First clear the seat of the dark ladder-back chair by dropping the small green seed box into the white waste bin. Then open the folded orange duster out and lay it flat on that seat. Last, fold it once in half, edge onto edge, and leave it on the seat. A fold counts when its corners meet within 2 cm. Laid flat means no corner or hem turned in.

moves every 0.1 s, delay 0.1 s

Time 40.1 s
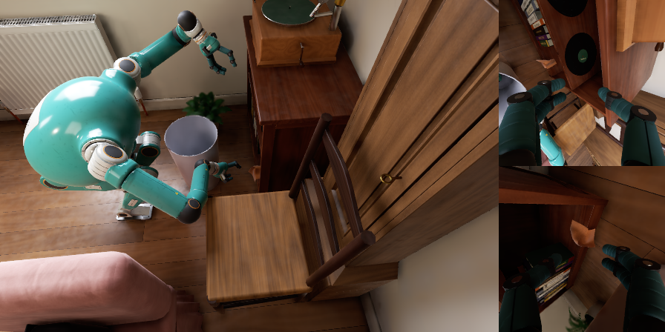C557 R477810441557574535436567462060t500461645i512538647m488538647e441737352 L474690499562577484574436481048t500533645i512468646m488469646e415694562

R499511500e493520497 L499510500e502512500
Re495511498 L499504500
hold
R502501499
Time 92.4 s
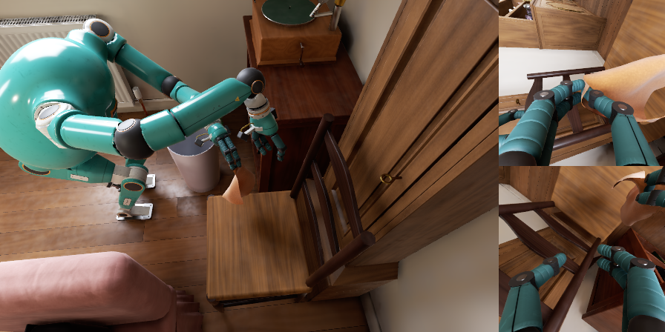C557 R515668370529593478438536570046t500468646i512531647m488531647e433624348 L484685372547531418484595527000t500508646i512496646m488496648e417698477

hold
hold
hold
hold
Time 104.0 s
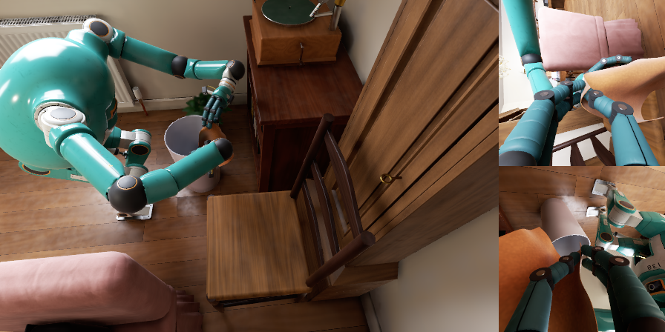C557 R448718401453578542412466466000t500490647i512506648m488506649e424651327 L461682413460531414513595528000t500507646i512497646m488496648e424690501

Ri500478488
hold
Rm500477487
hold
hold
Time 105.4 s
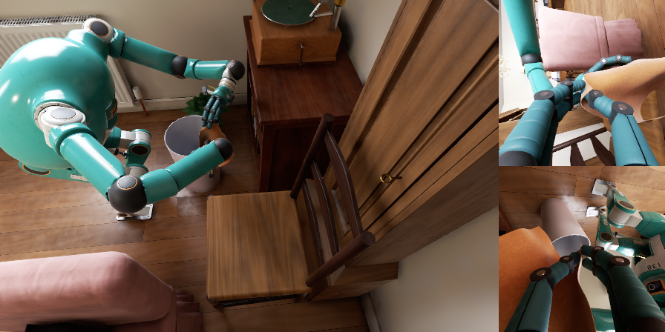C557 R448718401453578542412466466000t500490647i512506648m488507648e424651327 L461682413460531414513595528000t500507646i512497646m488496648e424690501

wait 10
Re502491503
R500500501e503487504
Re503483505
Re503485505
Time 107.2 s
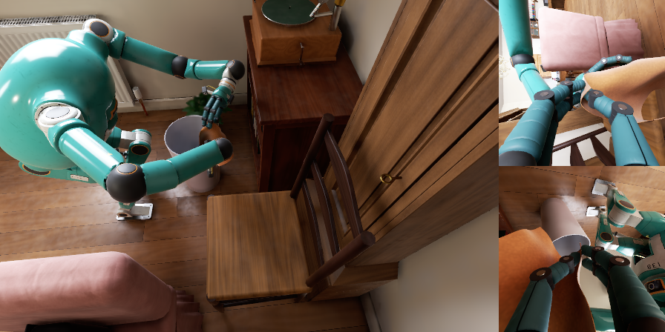C557 R448719401453578542412466466000t500490647i512506648m488507648e427640331 L461682413460531414513595528000t500507646i512497646m488496648e424691501

hold
R500500500 L500500500
hold
hold
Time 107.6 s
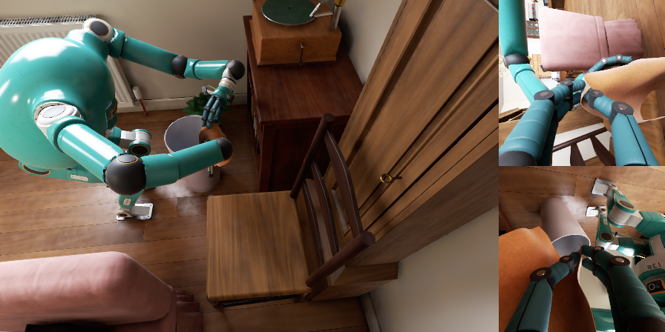C557 R448718401453578542412466466000t500490647i512506648m488507648e427637332 L461682413460531414513595528000t500507646i512497646m488496648e424690501

hold
hold
hold
R501499498499500499500 L501500499
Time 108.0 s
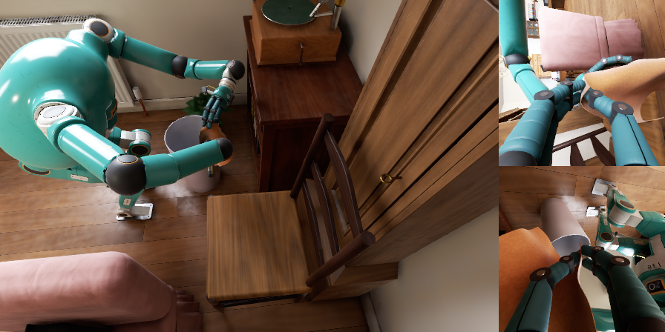C557 R448718401453578542412466466000t500490647i512506648m488507648e427637332 L461682413460531414513595528000t500507646i512497646m488496648e424690501

R502498495 L501500498500499501500
R503498493499501498500 L502499497500498501500
R504497492499502498500e495502491 L502499497500498501500
R504496491498502497500e493502491 L503499496500498501500
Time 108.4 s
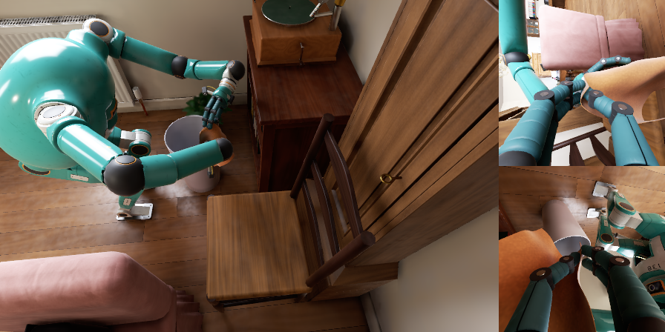C557 R450718399456580541411468467000t500490647i512506648m488507648e425637330 L461682412461531413512595528000t500507646i512497646m488496648e424690500

R504496489498502497500e492501490 L504499495501498501500
R506495486497503496500e490499489 L504498494501497501500
R508493483497504496500e489497489 L505498493501496501500
R509492481496504495500 L506499492500496502500
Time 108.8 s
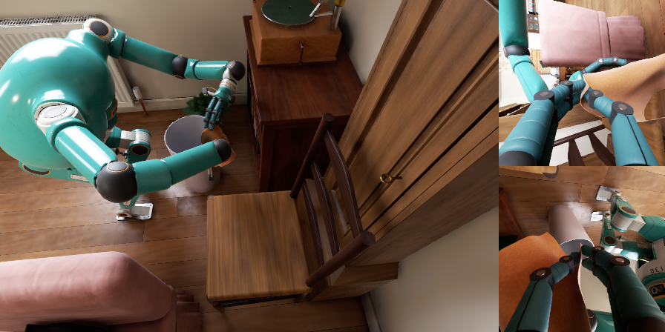C557 R452716393461583540409471472000t500490647i512506648m488507648e421637326 L463681409464531412509595530000t500507646i512497646m488496648e425689499

R511491479496504494500 L507499492500495502500
R512489476495505493500 L509499490501494502500
R513487474494506493500 L509499489501494503500
R515486473494506492500 L510500487501493503500
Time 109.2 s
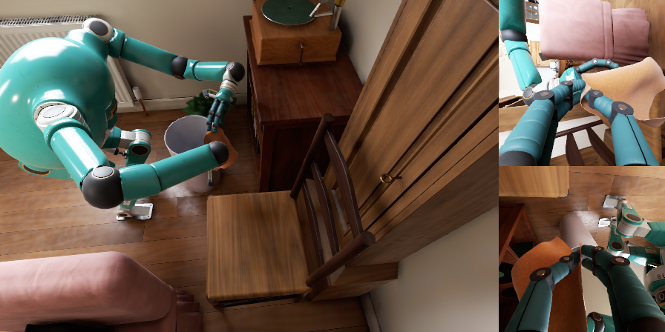C557 R457711384472589536404478480000t500490647i512506648m488507648e415634321 L466680405469531410504595531000t500507646i512497646m488496648e425688497

R517486472494507490500 L511501487502492503500
R519485471493508489500 L513500487502491503500
R520485471492508489500 L514501486501491504500
R521485471491508489500 L514503486501491504500
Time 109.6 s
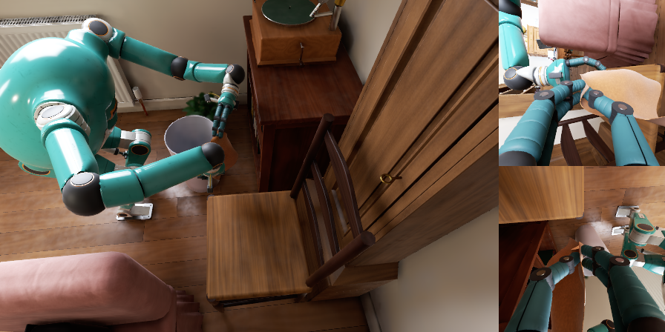C557 R465705372489595530401491492000t500490647i512506648m488507648e409632316 L472680400479532408495594533000t500507646i512497646m488496648e425687494

R522485471491509488500 L515505485502490504500
R522486473491510487500 L516505486502489504500
R523488475491510487500 L516506486501489505500
R523490477490510487500 L517508486502489505500
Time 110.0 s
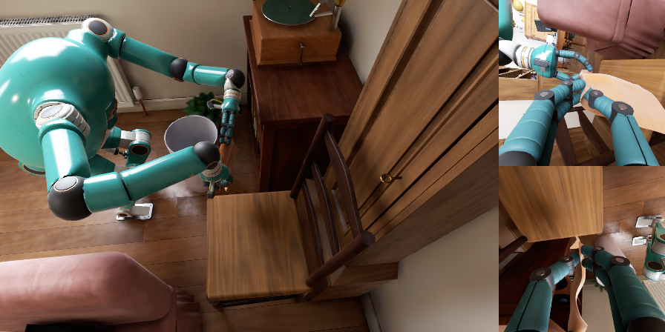C557 R475699359510598517401509505000t500491647i512505648m488507648e404632314 L478683393490533406484593534000t500507646i512497646m488496648e426686490

R523492479490510486500e496496499 L517510487502489504500
R523494482490510486500 L517511488502489504500
R523496483491510487500 L517512489502489505500
R522499485491510487500 L517513489502490505500
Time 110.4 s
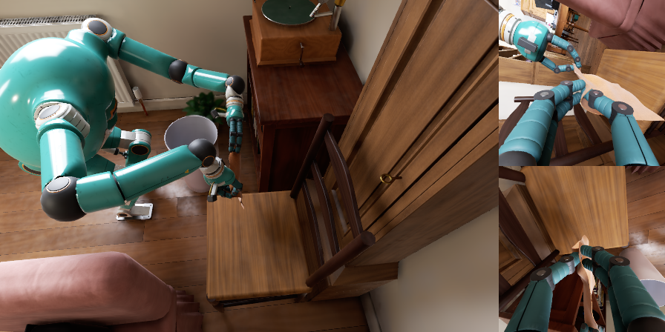C557 R485696350530595500406530517000t500491647i512505648m488507648e404630314 L486687388503535406472590533000t500507646i512497646m488496648e426685485

R521501487491509487500 L516514490502490504500e501496492
R519504490491509488500 L515514491501490504500
R518506492492509489500 L515514492501490504500
R517507493492508489500 L514514493502491503500
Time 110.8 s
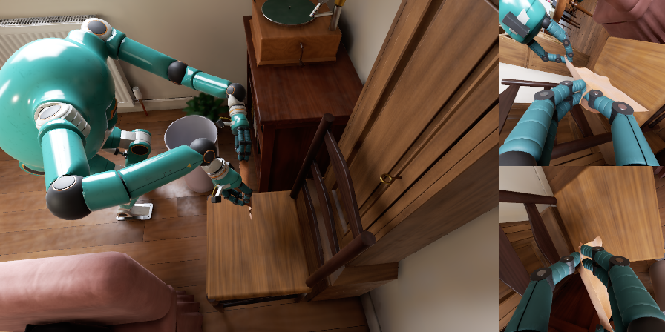C557 R494697344545587483416548524000t500491647i512505648m488507648e407631315 L493693383513538408462587530000t500507646i512497646m488496648e426683481

R515508494493507490500 L513514495502492503500
R514509495494507491500e511499508 L512514495501493503500
R513509496494506492500e512499509 L511513496501493503500
R511508497495505492500e512504508 L510512497501494503500
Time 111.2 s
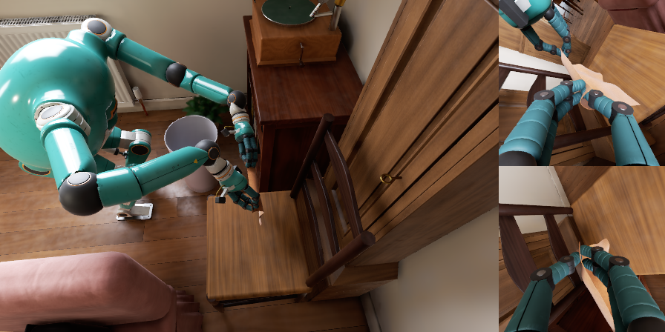C557 R501700342555578469426562527000t500491647i512504647m488507648e412632319 L499699381522540411454585527000t500507646i512497646m488496648e425681476

R509510497495505493500e511506507 L509511498501494502500
R508510497496505494500 L508510498501495502500
R507508498497504495500 L506509498501496502500
R505507498497503496500 L505507499501497501500
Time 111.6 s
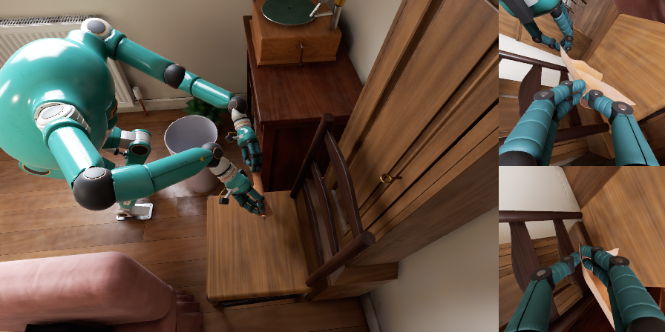C557 R505704341559570461435571527000t500491647i512504647m488507648e416634322 L503704380527542413449583525000t500507646i512497646m488496648e424680472

R504506498497502497500 L505506500501497501500
R504506499498502498500 L504505500
R503505498499502498500 L503504500501498501500
R503503499499502498500 L503504500
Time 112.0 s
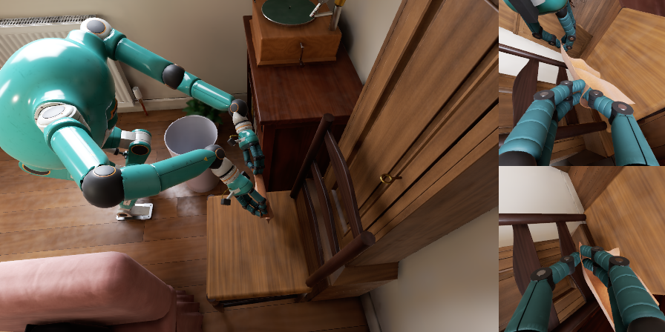C557 R507706340561566457438574526000t500491647i512504647m488507648e419635324 L504706379529543415448582524000t500507646i512497646m488496648e424678470

R502503499499502498500 L503503500500498501500
R501502499499501499500 L502502501t500475485
hold
hold
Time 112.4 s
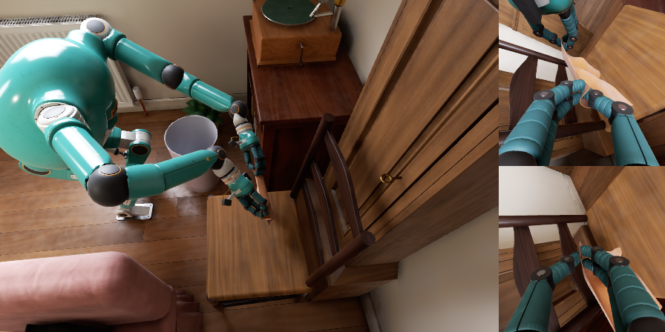C557 R508707340562564455440576526000t500491647i512504647m488507648e420636325 L505707379531544415446581522000t500507646i512497646m488496648e424677468

hold
hold
hold
hold
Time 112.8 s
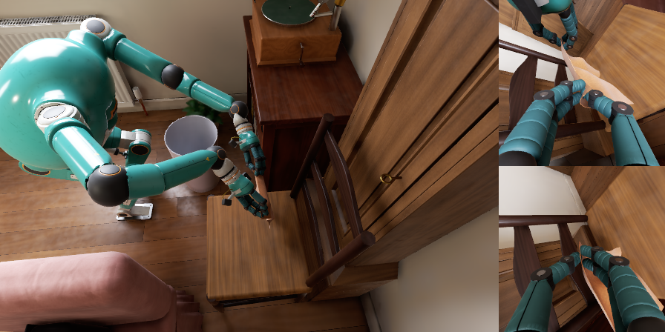C557 R508707340562564455440576526000t500491647i512504647m488507648e420636325 L505707379531544415446581522000t500507646i512497646m488496648e424677468

hold
hold
hold
hold
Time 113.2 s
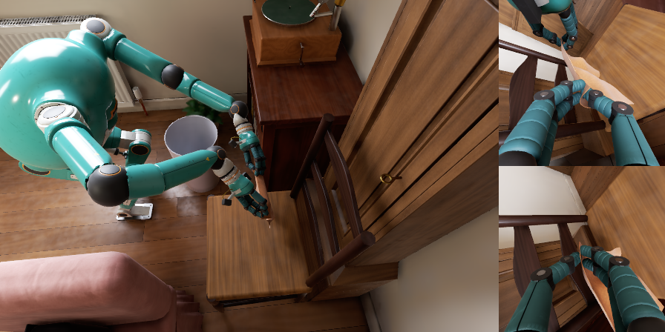C557 R508707340562564455440576526000t500491647i512504647m488507648e420636325 L505707379531544415446581522000t500507646i512497646m488496648e424677468

hold
hold
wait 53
R499508499 L499509501
R498518499 L497517501
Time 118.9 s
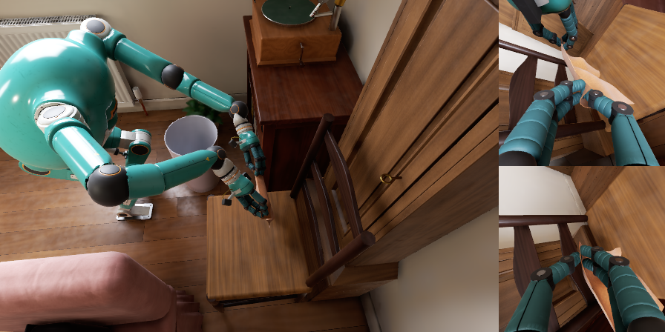C557 R508707340562564455440576526000t500491647i512504647m488507648e420637325 L505707379531544415446581522000t500507646i512497646m488496648e424677468

R496524498 L496523500
R494524498 L494523500
R490523498 L491523500
R488521498 L488521500
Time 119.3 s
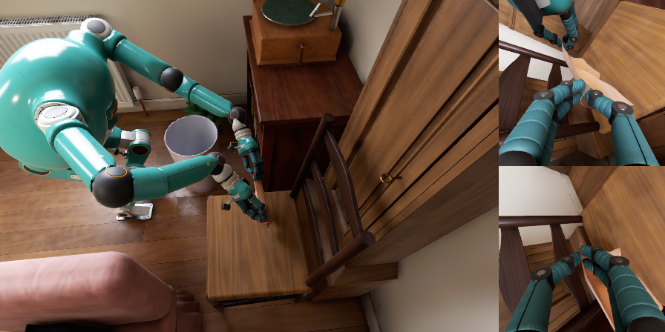C557 R506717340562564455440576526000t500491647i512504647m488507649e421640325 L503716379531544415446581522000t500507646i512497646m488496648e422683468

R485519497 L485518500
R482517497 L483516499
R479517497e497502496 L480516499
R477518496 L476517498
